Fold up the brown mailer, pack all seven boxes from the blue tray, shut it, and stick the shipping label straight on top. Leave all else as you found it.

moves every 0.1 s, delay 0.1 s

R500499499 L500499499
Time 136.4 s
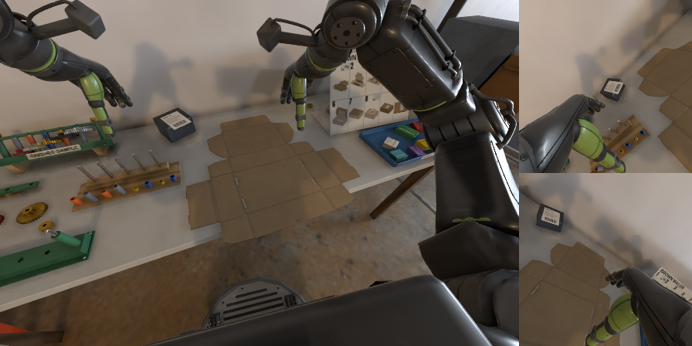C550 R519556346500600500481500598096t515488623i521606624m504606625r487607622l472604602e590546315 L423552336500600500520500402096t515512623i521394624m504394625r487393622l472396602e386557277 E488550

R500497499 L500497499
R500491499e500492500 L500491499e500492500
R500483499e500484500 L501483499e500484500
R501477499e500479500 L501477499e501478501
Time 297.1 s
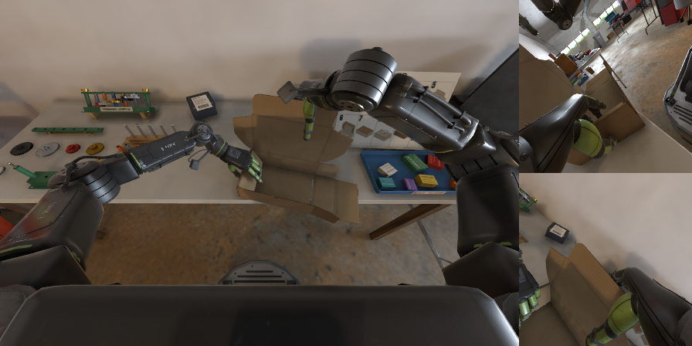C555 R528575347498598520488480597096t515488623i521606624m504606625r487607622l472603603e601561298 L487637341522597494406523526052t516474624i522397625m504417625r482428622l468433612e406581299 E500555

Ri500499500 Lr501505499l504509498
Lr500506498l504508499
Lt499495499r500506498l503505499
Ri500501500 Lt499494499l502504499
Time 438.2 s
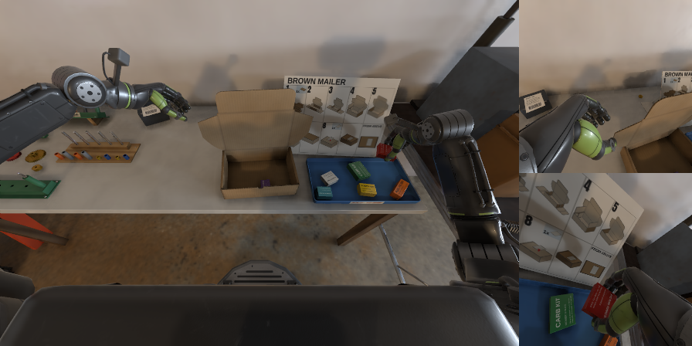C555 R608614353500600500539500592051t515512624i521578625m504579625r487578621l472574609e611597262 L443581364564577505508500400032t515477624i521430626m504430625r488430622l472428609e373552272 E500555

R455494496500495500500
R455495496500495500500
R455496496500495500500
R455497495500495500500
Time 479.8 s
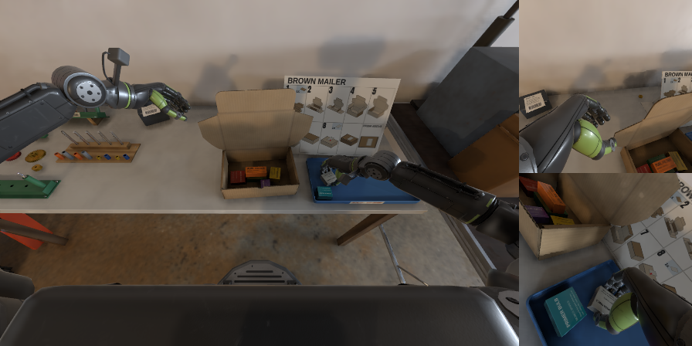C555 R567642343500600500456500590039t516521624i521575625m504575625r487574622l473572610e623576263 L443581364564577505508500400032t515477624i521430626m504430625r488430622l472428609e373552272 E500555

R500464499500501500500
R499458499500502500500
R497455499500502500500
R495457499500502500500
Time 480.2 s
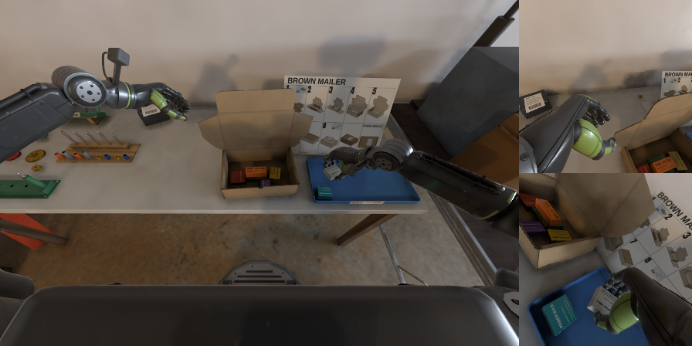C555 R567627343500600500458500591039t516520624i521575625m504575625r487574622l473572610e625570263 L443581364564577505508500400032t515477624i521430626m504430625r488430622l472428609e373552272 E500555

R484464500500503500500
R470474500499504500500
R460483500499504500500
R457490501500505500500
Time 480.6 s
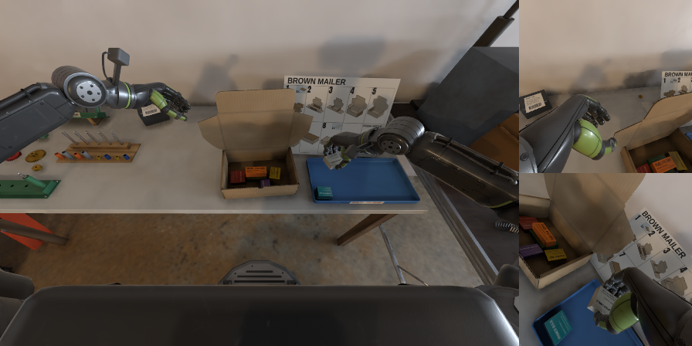C555 R560614344500600500461500592039t516520624i521575625m504575625r487574622l473572610e623570267 L443581364564577505508500400032t515477624i521430626m504430625r488430622l472428609e373552272 E500555

R457495500500505500500e477512531
R457497499500505500500
R456498499501505500500
R456500499501505500500
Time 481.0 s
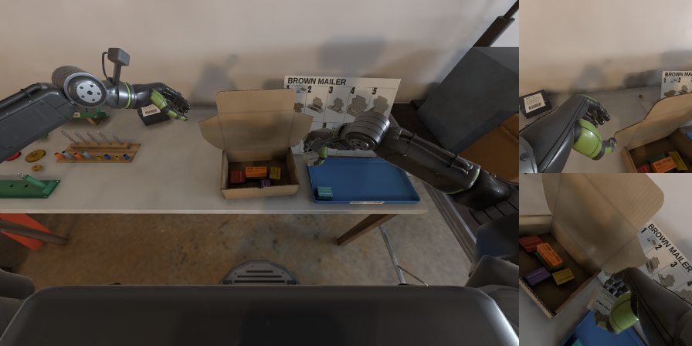C555 R539612344500600499469501595039t516520624i521575625m504575625r487574622l473572610e610577284 L443581364564577505508500400032t515477624i521430626m504430625r488430622l472428609e373552272 E500555

R456499500500505500500
R457499500500505500500
R457498499500504500500
R458498499500504500500e460504523
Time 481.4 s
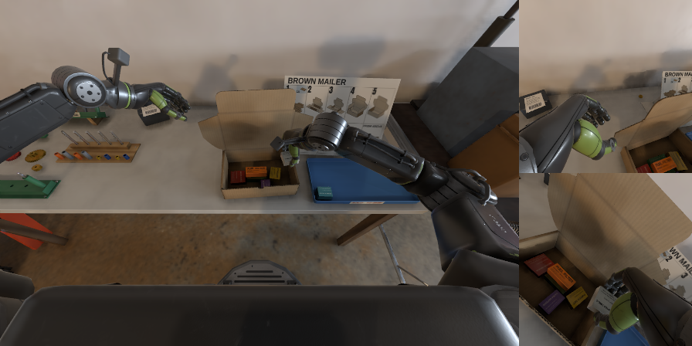C555 R522612344500600500476500597039t516520624i521575625m504575625r487574622l473572610e598581293 L443581364564577505508500400032t515477624i521430626m504430625r488430622l472428609e373552272 E500555

R458498500501505500500e459502521
R458499500501505500500t498521495i500488498r501496499e457502519
R457499500500505500500e456502516
R457500500500505501500e455501512
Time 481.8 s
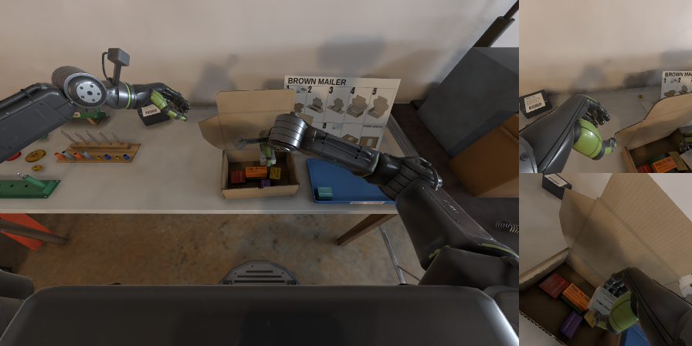C555 R503611345500600500483500599039t515520624i521575625m504575625r487574622l473572610e580583303 L443582364564577505508500400032t515477624i521430626m504430625r488430622l472428609e373552272 E500555

R458503499501504501500
R459507499501504500500
R466517500500504500500
R476528501500503500500
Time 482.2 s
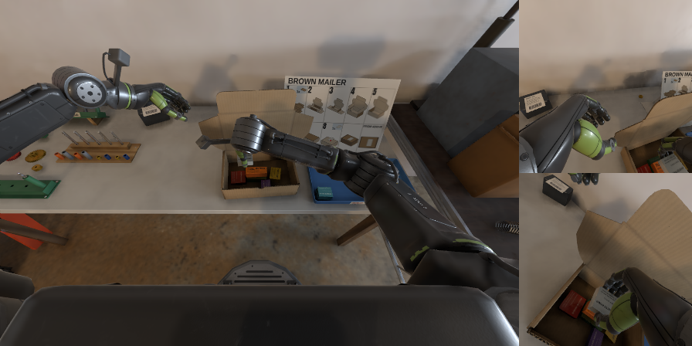C555 R482614345500600500491500600039t514520624i521574625m504575625r488574622l473572610e557585306 L443582364564577505508500400032t515477624i521430626m504430625r488430622l472428609e374552272 E500555

R489535502
R498536502e498513493
R501531502t501521495r500496499e501511494
R501523502e500508495
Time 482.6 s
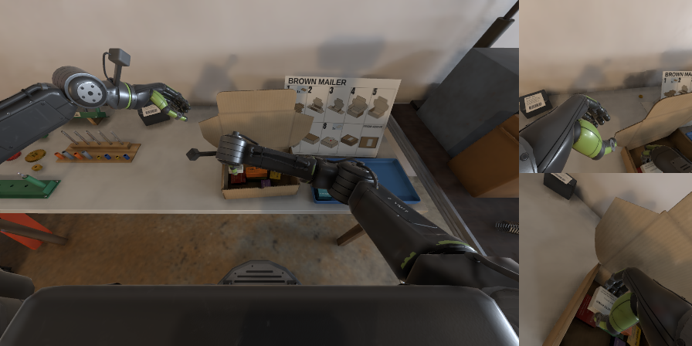C555 R478628346501600499492501600039t514520624i521574625m504575625r488574622l473572610e555589304 L443582364564577505508500400032t515477624i521430626m504430625r488430622l472428609e374552272 E500555

R500516500e500506496
R501511499
R501505499
hold
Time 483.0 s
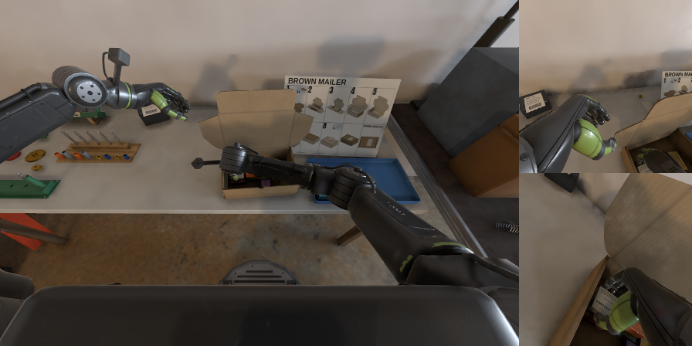C555 R477636347500600500492500600039t515520624i521574625m504575625r487574622l473572610e555592302 L443582364564577505508500400032t515477624i521430626m504430625r488430622l472428609e374552272 E500555

R501499499
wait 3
Rt500514497i500492499m500496499r500498500
Rt500503500i500498500m500499500r500499500
Rt500498500i500501500m500502500r500502500l500502500
Rt500497500i500504500m500504500r500504500l500504500
Rt500493500i500507500m500507500r500506500l500510500
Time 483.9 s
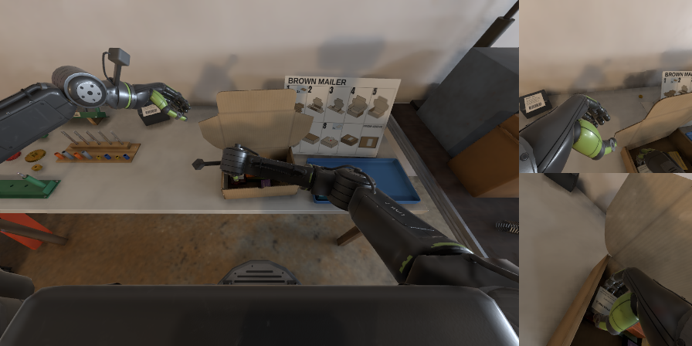C555 R478637347500600500492500600044t515518624i521577625m504577625r487577622l473574610e555592302 L443582364564577505508500400032t515477624i521430626m504430625r488430622l472428609e374552272 E500555

Rt500489500i500511500m500509500r500509500l500513500
Rt500492500i500506500m500506500
hold
hold
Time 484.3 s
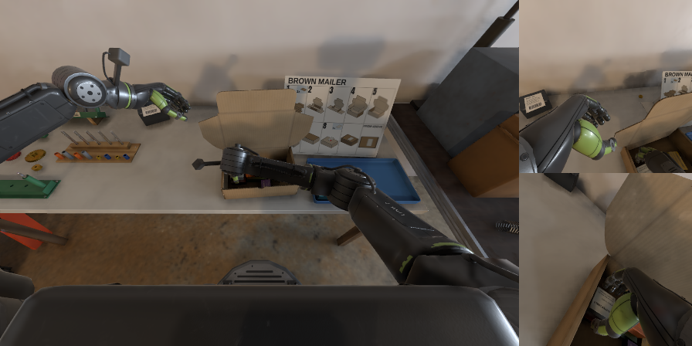C555 R478637347500600500492500600062t515508624i521585626m504585625r487585622l473587610e555592302 L443582364564577505508500400032t515477624i521430626m504430625r488430622l472428609e374552272 E500555

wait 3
R501495499
R501483500
R501470500
R500459500
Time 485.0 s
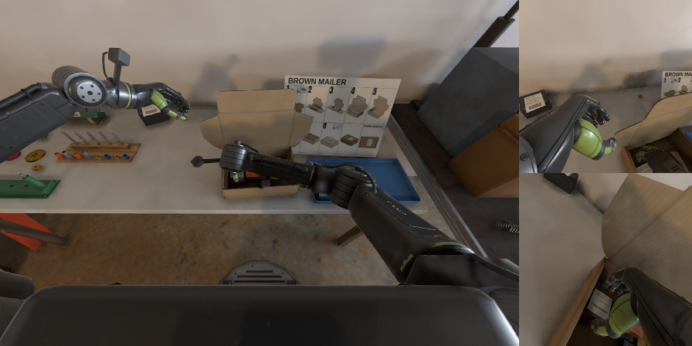C555 R478630347500600500492500600062t515508624i521585626m504585625r487585622l473587610e555590304 L443582364564577505508500400032t515477624i521430626m504430625r488430622l472428609e374552272 E500555

R503456498500499500500
R514461496500494500500e516482509
R525470494500488500500
R533482493500484500500
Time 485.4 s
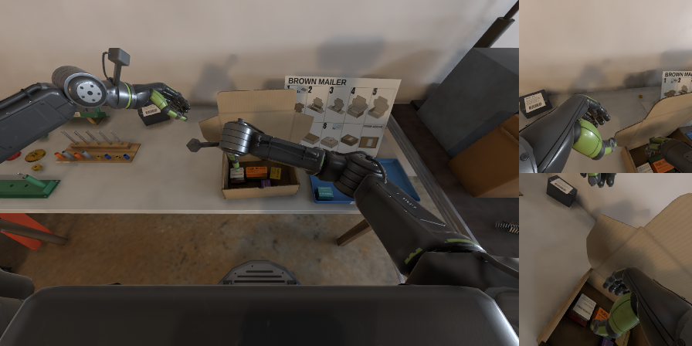C555 R483614345500600500483500599062t515508624i521585626m504585625r487585622l473587610e562583307 L443582364564577505508500400032t515477624i521430626m504430625r488430622l472428609e374552272 E500555

R536492491500483500500
R536497490499482500500
R535498490499482500500
R536498491500482500500
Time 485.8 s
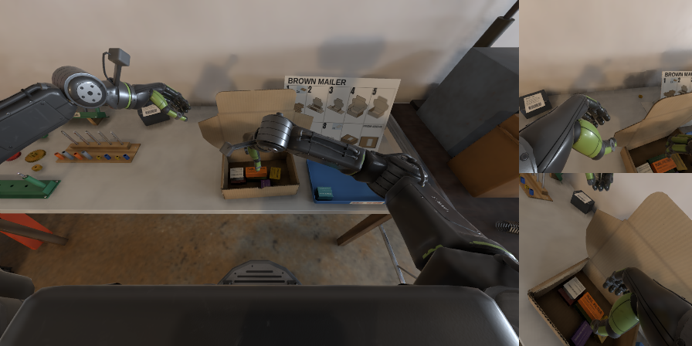C555 R498612342500600500458500591062t515508624i521585626m504585625r487585622l473587610e581583302 L443582364564577505508500400032t515477624i521430626m504430625r488430622l472428609e373552272 E500555

R536498491500482500500
R537499491500482500500
R537500491500483501500
R537500492499483501500
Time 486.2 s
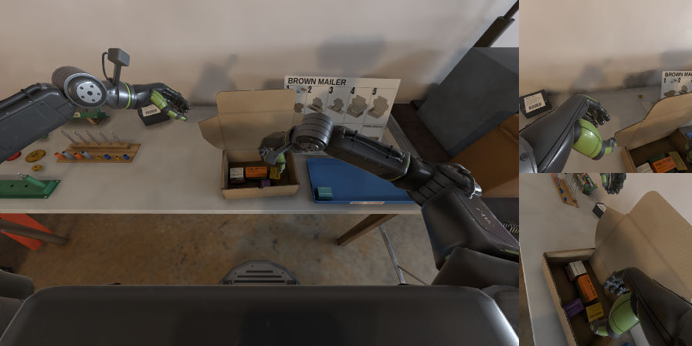C555 R513612338500600501435499576062t515508624i521585626m504585625r487585622l473587610e600580293 L443582364564577505508500400032t515477624i521430626m504430625r488430622l472428609e373552272 E500555

R537501492499482500500e534485477
R537502491500482500500
R536503491500482500500
R536504491500482500500
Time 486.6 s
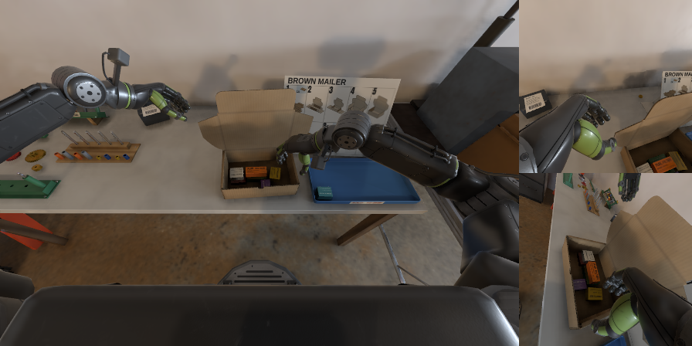C555 R529613334500600500417500556062t515508624i521585626m504585625r487585622l473587610e613574282 L443581364564577505508500400032t515477624i521430626m504430625r488430622l472428609e373552272 E500555

R536505492500482500500
R536505492500482500500
R536505491500482500500
R537505491500481499500
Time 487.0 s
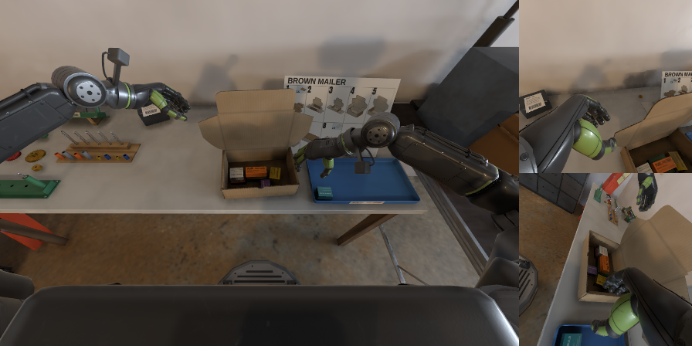C555 R545615331499600500405499531062t515508624i521585626m504585625r487585622l473587610e621570272 L443581364564577505508500400032t515477624i521430626m504430625r488430622l472428609e373552272 E500555

R536507491500481499500
R535513491500482500500
R530520492500485500500
R517529495500491500500
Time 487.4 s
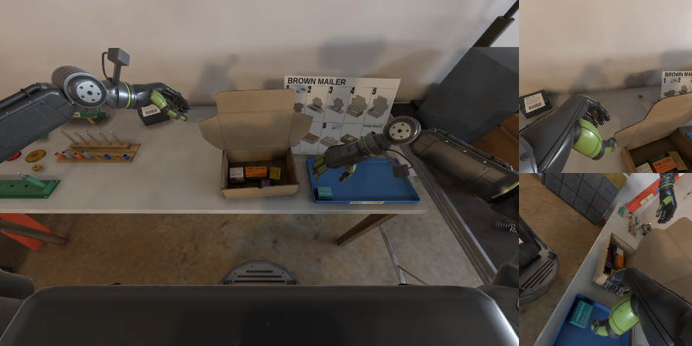C555 R559621328499600500400499506062t515508624i521585626m504585625r487585622l473587610e624570267 L443581364564577505508500400032t515477624i521430626m504430625r488430622l472428609e373552272 E500555

R505533498
R500529499
R500522500500500499500
R500517500
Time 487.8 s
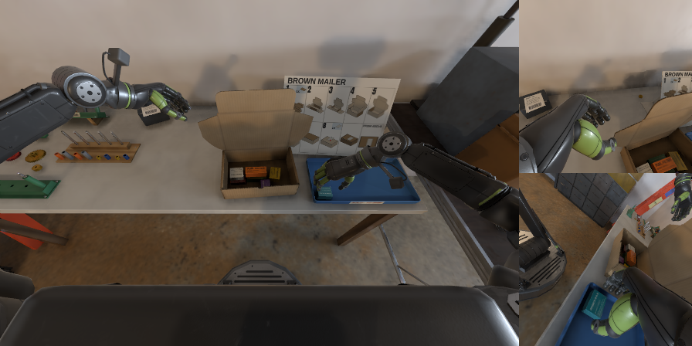C555 R561634327500600500400500503062t515508624i521585626m504585625r487585622l473587610e622574266 L443582364564577505508500400032t515477624i521430626m504430625r488430622l472428609e373552272 E500555

R500515499
R501511499
R501507499
hold
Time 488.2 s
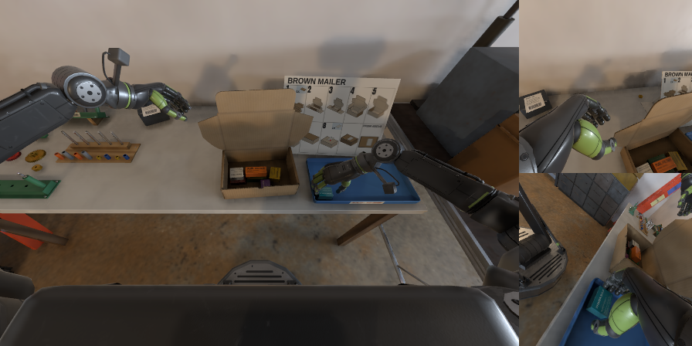C555 R561639327500600500400500503062t515508624i521585626m504585625r487585622l473587610e622576267 L443581364564577505508500400032t515477624i521430626m504430625r488430622l472428609e373552272 E500555

hold
R500499499
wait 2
R501501499
R502502499
R503501499
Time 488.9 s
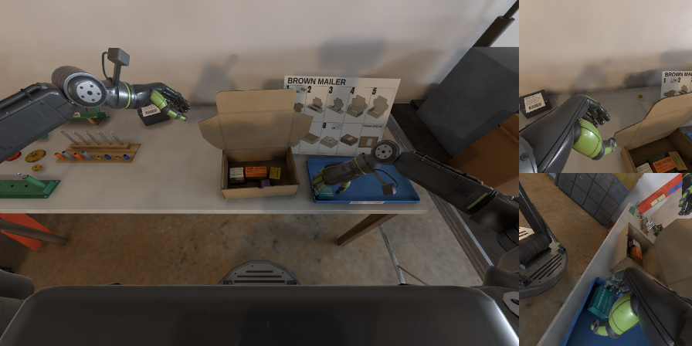C555 R561640327500600500400500503062t515508624i521585626m504585625r487585622l473587610e622577266 L443581364564577505508500400032t515477624i521430626m504430625r488430622l472428609e373552272 E500555

R504500500e501496500
R504500500
R503500500
R501503499
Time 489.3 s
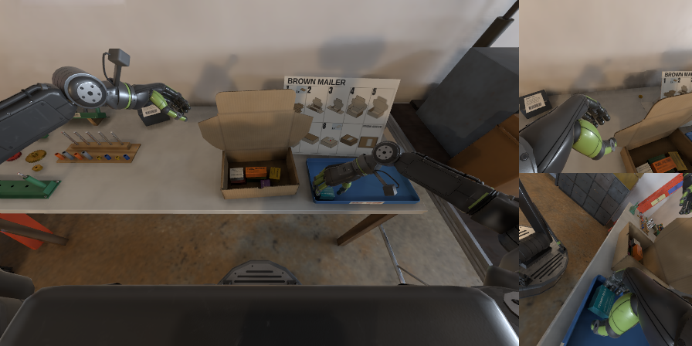C555 R563641327500600500400500503062t515508624i521585626m504585625r487585622l473587610e622576266 L443582364564577505508500400032t515477624i521430626m504430625r488430622l472428609e373552272 E500555

R500505499
R498505499
R498504499
hold
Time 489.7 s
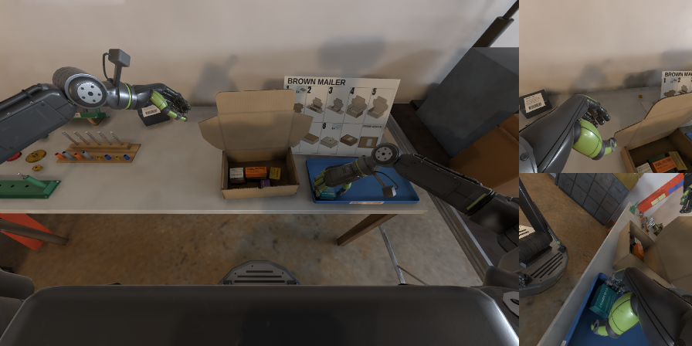C555 R563643327500600500400500503062t515508624i521585626m504584625r487585622l473587610e621577267 L443582364564577505508500400032t515477624i521430626m504430625r488430622l472428609e373552272 E500555

hold
Rt500504500i500498500m501498500r500498500
Rt500514500i500488500m500488500r500488500l500490500
hold
Rt500503500i500496500m500497500r500494500
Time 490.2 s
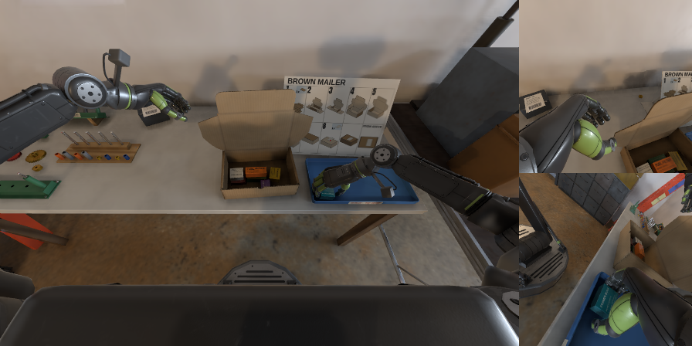C555 R562643327500600500400500503048t515515625i521578626m504577625r487578622l473581610e621577267 L443582364564577505508500400032t515477624i521430626m504430625r488430622l472428609e373552272 E500555

Rt501509498i500498499m500500499r500498500l499497499
Rt502517497i500494499m500498499
Rt502522496i500490499m500495499
R500490499500502500500t501519497i499489499
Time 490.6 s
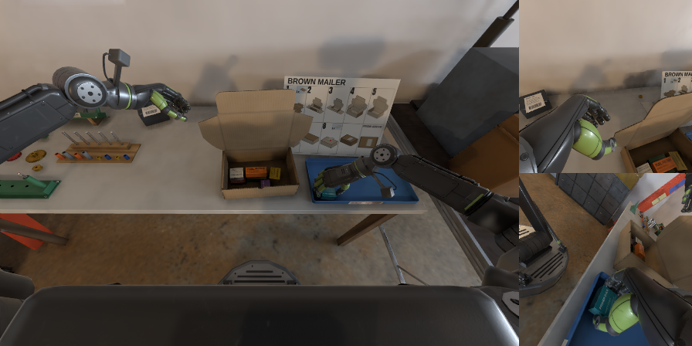C555 R562643327500600500400500503045t515518624i521578625m504578625r487575622l472576609e621577267 L443582364564577505508500400032t515477624i521430626m504430625r488430622l472428609e373552272 E500555

R500476500500504500500t501520496i499486498m500491498r500496500l500498500
R500463500500505500500
R500456500500506500500
R499454500500507500500m501492498
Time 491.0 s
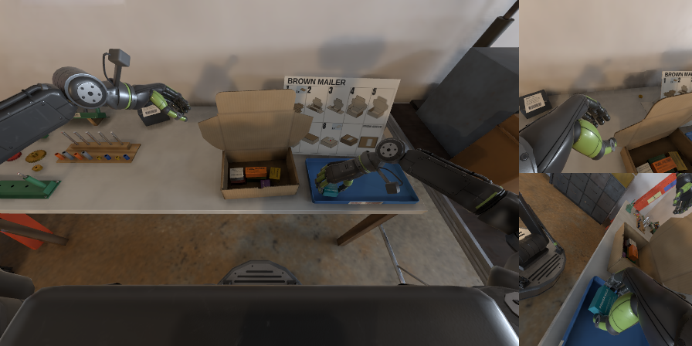C555 R562634327500600500400500508044t515518624i521578626m503577625r487573622l472574609e623573265 L443582364564577505508500400032t515477624i521430626m504430625r488430622l472428609e373552272 E500555

R496456500500509500500
R491466502500512500500
R487477505500515500500t500521495
R484486506500515501500
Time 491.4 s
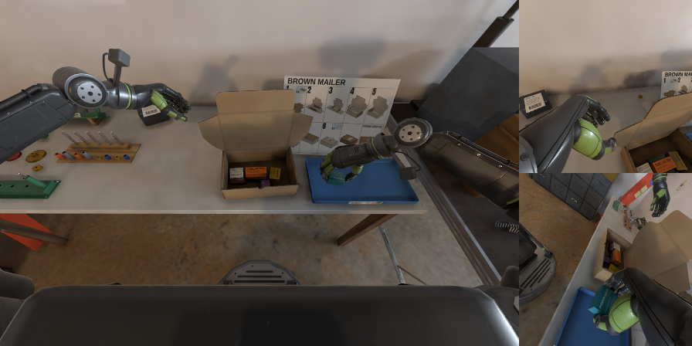C555 R560617328500600500402500522044t515518624i521578626m504577625r487572622l472574609e626567264 L443582364564577505508500400032t515477624i521430626m504430625r488430622l472428609e373552272 E500555

R482491506500515501500
R482494505500516500500
R482496505500516500500e497500509
R481498506500516500500e495501511
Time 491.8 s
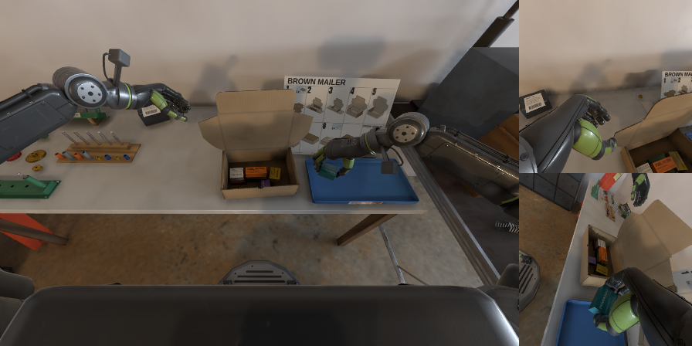C555 R552612331500600500412500547044t515518624i521577626m504577625r487572622l472574609e625567267 L443582364564577505508500400032t515477624i521430626m504430625r488430622l472428609e373552272 E500555

R481498506500516500500
R481498506500516500500
R481500506500516500500
R482499506500516500500
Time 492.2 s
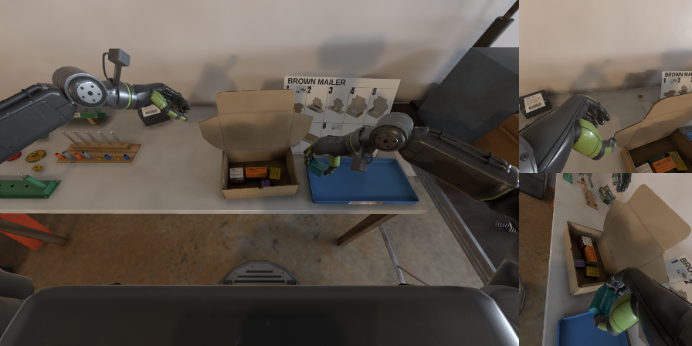C555 R544612334500600500425500567044t515518624i521577626m504577625r487572622l472574609e621570273 L443582364564577505508500400032t515477624i521430626m504430625r488430622l472428609e373552272 E500555

R481499505500516500500
R481499505501516500500
R481499506501516500500
R481499506500516500500
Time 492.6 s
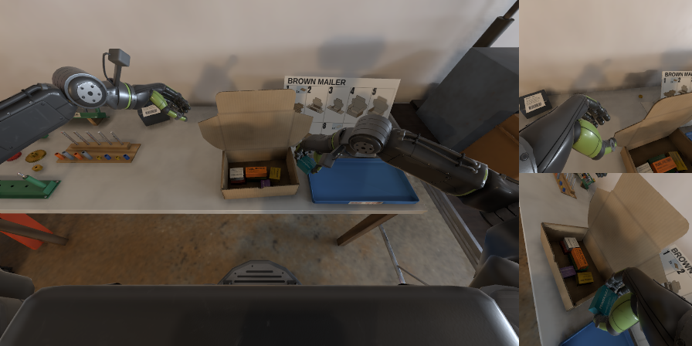C555 R536612337500600500444500583044t515518624i521577626m504577625r487572622l472574609e614574280 L443582364564577505508500400032t515477624i521430626m504430625r488430622l472428609e373552272 E500555

R481499506500516500500
R482499507500516500500
R482499507500516500500
R481500506501516500500
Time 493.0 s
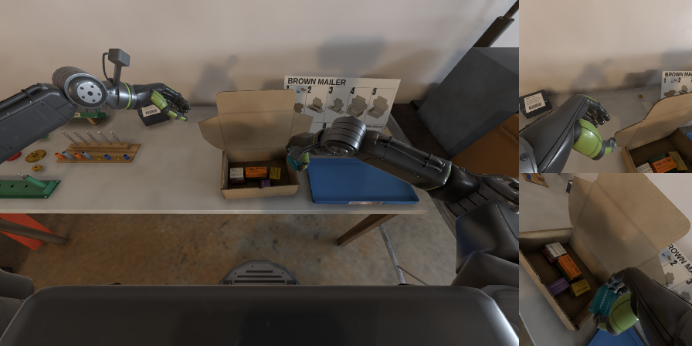C555 R527612341500600499465501594044t515518624i521577626m504577625r487572622l472574609e605579289 L443582364564577505508500400032t515477624i521430626m504430625r488430622l472428609e373552272 E500555

R481501505501515500500
R482503506500515500500e473505518
R482504507500516500500
R484512507500514500500
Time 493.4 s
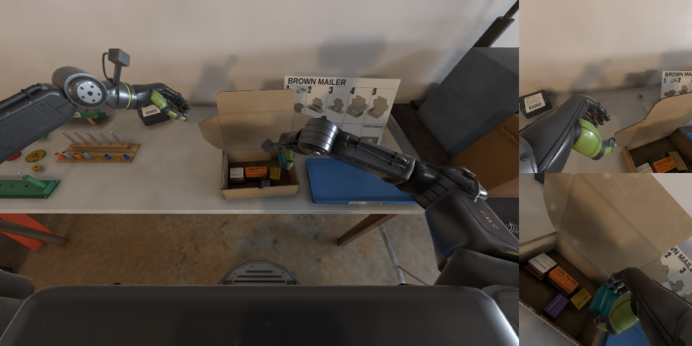C555 R519613344500600500488500599044t515518624i521577626m504577625r487572622l472574609e593582297 L443582364564577505508500400032t515477624i521430626m504430625r488430622l472428609e373552272 E500555

R486523507500511500500
R492532505500507500500t500520496r501499499
R498535503
R501532501
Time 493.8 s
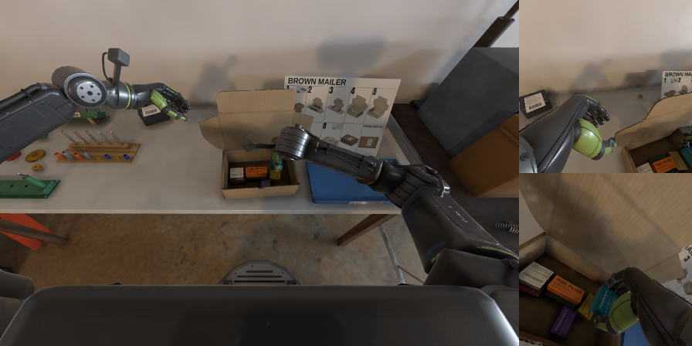C555 R514624347500600499503501600044t514518624i521577626m504577625r487572622l472574609e586588297 L443582364564577505508500400032t515477624i521430626m504430625r488430622l472428609e374552272 E500555

R501525501
R500517501e499504498
R500511500
R501505499
